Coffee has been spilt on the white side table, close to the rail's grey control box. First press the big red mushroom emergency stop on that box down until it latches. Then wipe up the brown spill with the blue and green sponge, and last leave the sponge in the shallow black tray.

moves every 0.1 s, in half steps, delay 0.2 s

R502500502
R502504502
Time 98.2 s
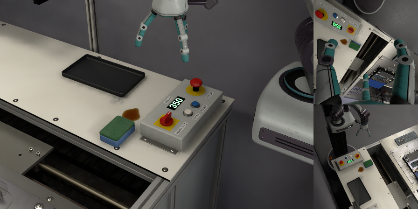C537 R506615462500600500448500415119t500431623i559534623m441534623e561542457

R502514502e500516500
R502530502e500532500
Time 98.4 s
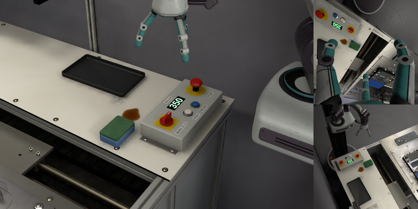C537 R506615462500600500448500415119t500431623i559534623m441534623e561542457

R502546502e500544500
R502556502e496546499
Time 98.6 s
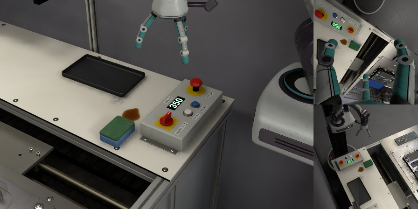C537 R506617462500600500448500415119t500431623i559534623m441534623e560543457

R502552502e498546500
R502548500e500546500
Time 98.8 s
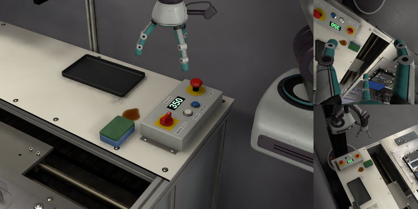C537 R506622462500600500448500415119t500431623i559534623m441534623e560547457

R502542500e500546500
R502544502e500546500
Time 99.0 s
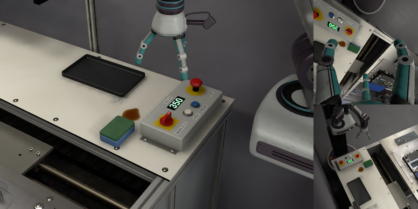C537 R506627462500600500448500415119t500431623i559534623m441534623e560552457

R502544502e500546500
R502544502e500546500
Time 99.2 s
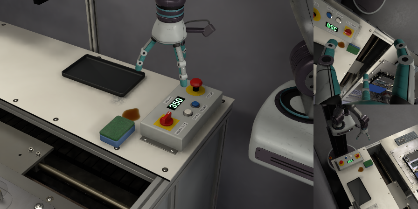C537 R506632462500600500448500415119t500431623i559534623m441534623e560556457

R502544502e500546500
R502538502e502544500
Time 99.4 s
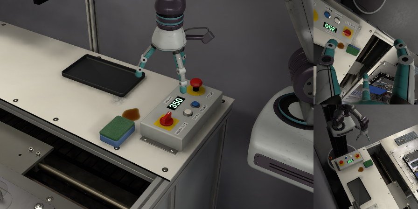C537 R506636462500600500448500415119t500431623i559534623m441534623e560561457

R502526502e504540499
R502512500
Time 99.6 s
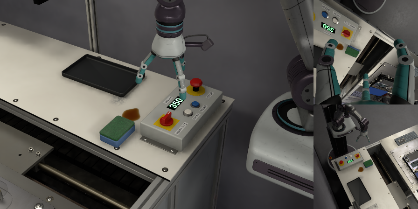C537 R506641462500600500448500415119t500431623i559534623m441534623e560565457

hold
hold
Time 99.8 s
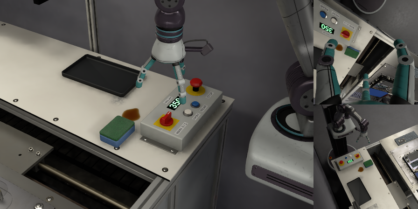C537 R506643462500600500448500415119t500431623i559534623m441534623e560570457

R502500502
hold
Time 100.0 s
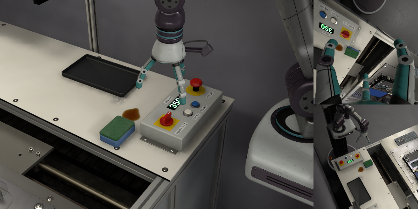C537 R506643462500600500448500415119t500431623i559534623m441534623e561571457

Rt500502500i498499500m502499500
R509508520500506500500t500512500i490494500m510494500
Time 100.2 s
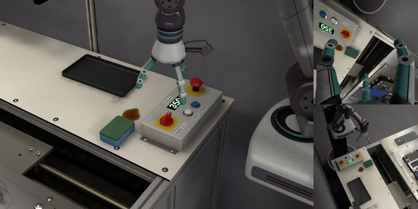C537 R506643462500600500448500415119t500431623i559534623m441534623e561570457

R517516544500516500500
R524526571500526500500t500510500i491495500m509495500
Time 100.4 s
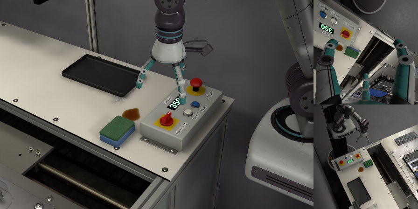C537 R506643462500600500448500415119t500433623i558533623m442533623e561570457

R531534591500532500500t500507499i491495499m509495499
R535538602500536500500t500506500i491495500m509495500
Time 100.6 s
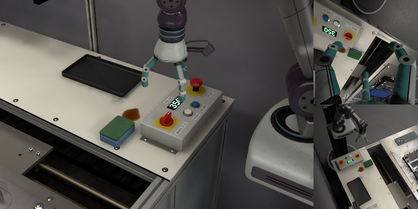C537 R508645467500600500442500419102t500442623i550529624m450529624e561570458

R536538604500538500500t500505500i490494500m510494500
R534540604500538502500t500506500i490494500m510494500
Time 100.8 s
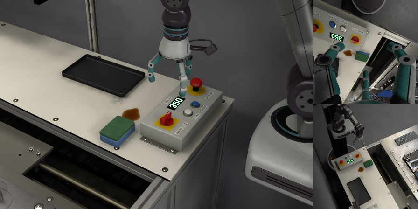C537 R511649477500600500433500426092t500446623i545526623m455526623e562570461

R534540604500538502500t500507500i490494500m510494500
R534540604500538500500t500508500i490494500m510494500
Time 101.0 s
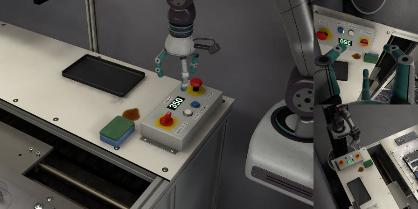C537 R515652487501600500424500435082t500449623i540523623m460523623e562571465

R536538604500538500500t500508500i490494500m510494500
R536540604500538502500t500508500i489494500m511494500
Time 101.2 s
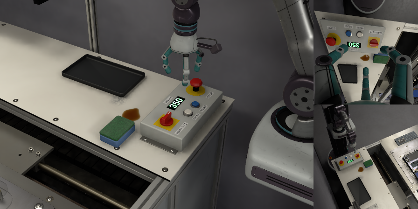C537 R518656497500600500416500446070t500454623i534520623m466520623e561572469

R536540604502538502500t500510500i489494500m511494500
R533540599502536502500t500512500i489494500m511494500
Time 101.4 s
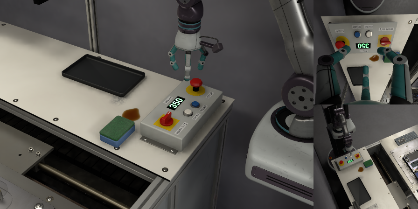C537 R522660507501600500410500457058t500459623i528516623m472516623e560574475

R532542593500534500500t500512500i489494500m511494500
R526548572500526500500t500512500i489494500m511494500
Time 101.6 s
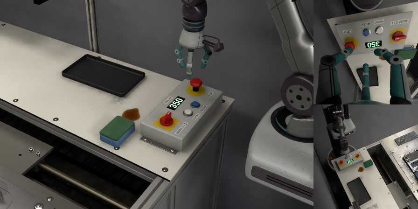C537 R525664517500600500405500469045t500465623i522513624m478513624e559576481

R516556546502516500500t500513500i495497500m505497500
R506556521502508502500t500513499i495497499m505497499
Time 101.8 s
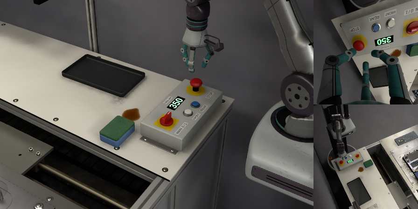C537 R528669525501600499402501480030t500472623i516509624m484509624e559580487

R503552509t500504499i496498498m504498498
R502540502t500509495i484491491m516491491
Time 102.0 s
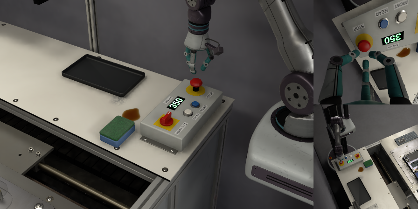C537 R530674529500600500401500484019t500480624i512507624m488507624e558583492

R502530500t500503500i499499499m501499499
R502522500t500512495i488493492m512493492
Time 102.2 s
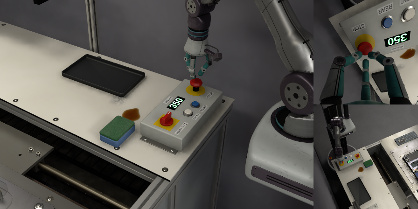C537 R530679530500600500401500485013t500484623i510506623m490506623e556586494

R502522498t500519489i479488481m521488481
R500522500t500524483i473484472m527484472
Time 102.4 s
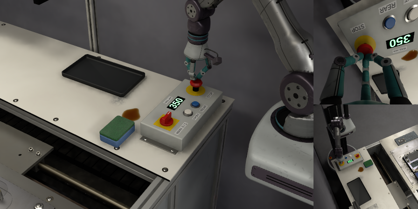C537 R530682530500600500401500485004t500488621i506503620m494503620e555587496

R498524500t500517488i476486477m524486477
R500516500t500510494i482489485m519489485
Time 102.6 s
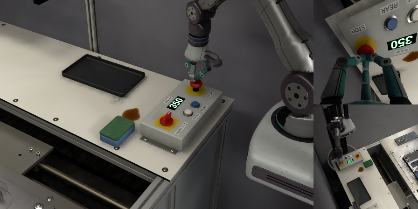C537 R530684530500600500401500485000t500494618i504502619m496502619e555588496

Rt500491505i505503504m495503504
Rt500499502i496498499m504498499
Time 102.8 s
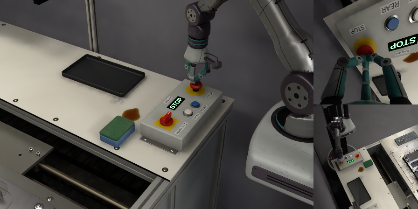C537 R530685530500600500401500485000t500495618i504502619m496502619e554589497

R500516500t500506497i488493492m512493492
Rt500510494i483490487m517490487
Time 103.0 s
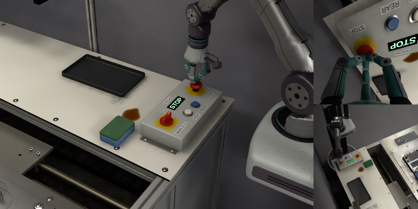C537 R530685530499600501401500485000t500494619i504503619m495503619e554589497

R500508500t500508496i485491489m515491489
R500484500t500490504i502501501m498501501
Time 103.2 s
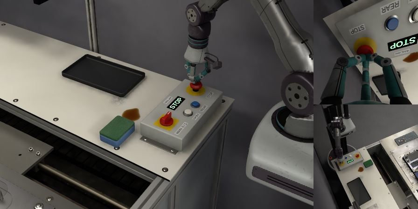C537 R530685530500600501401500485000t500494619i504502619m495503619e555589497

R494458497498502500500t500465508i532518508m469518508
R482444489500506500500t500449505i546527505m453527505
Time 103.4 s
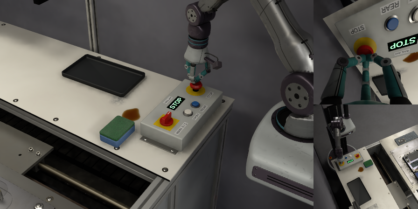C537 R530685530500600500401500485000t500494619i504502619m496503619e554589497

R466450476502512502500t500456500i544526501m456526501
R440472459502520502500t500473497
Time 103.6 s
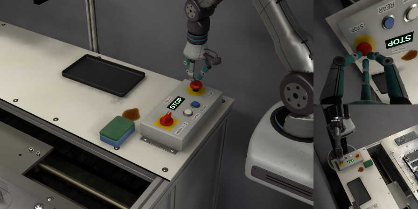C537 R529680529500600500401500486030t500475625i517510625m483510625e555587495

R418492445502526502500
R405504438501530504500
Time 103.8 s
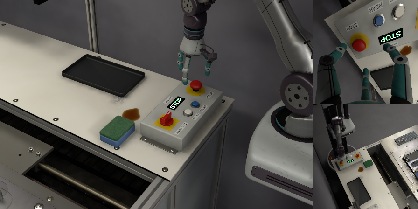C537 R525675526499600501400499491094t500445625i545526626m454526626e555585492

R404506436503532507500
R404506436501532506500
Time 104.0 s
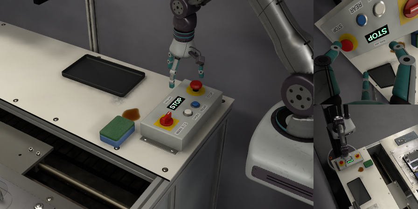C537 R516675521499600501400499500108t500439623i552530623m448530623e552585489

R404506436501532506500
R404508436499532506500
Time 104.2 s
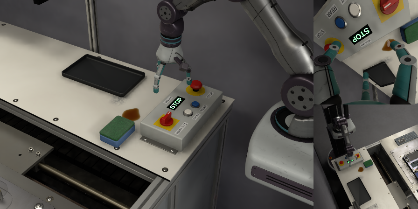C537 R506676515497600502401497512110t500438623i553531623m447531623e547586486

R406510436499530508500
R410514437499530508500
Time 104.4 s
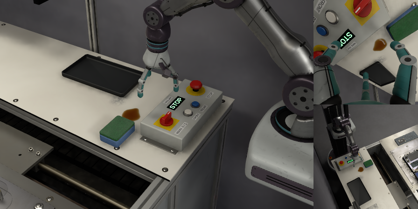C537 R496676509496600503403495523110t500438623i553531623m447531623e542589483

R415518440499528508500
R420522445499526506500
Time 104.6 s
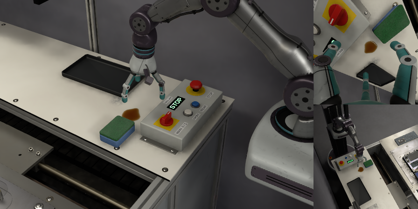C537 R486677503494600503406494532110t500438623i553531623m447531623e536593480

R429522453499524506500
R445518464499518506500
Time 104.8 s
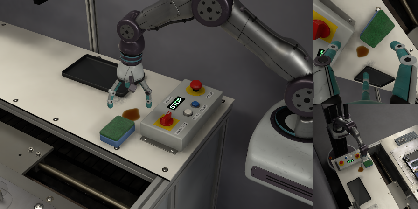C537 R478679497493600503409492542110t500438623i553531623m447531623e531597477

R464512475499512504500
R484504487
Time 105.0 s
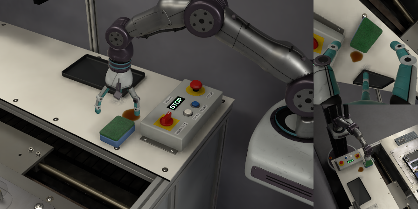C537 R471682493492600503413491549110t500438623i553531623m447531623e527602474

R497500495500502502500
hold
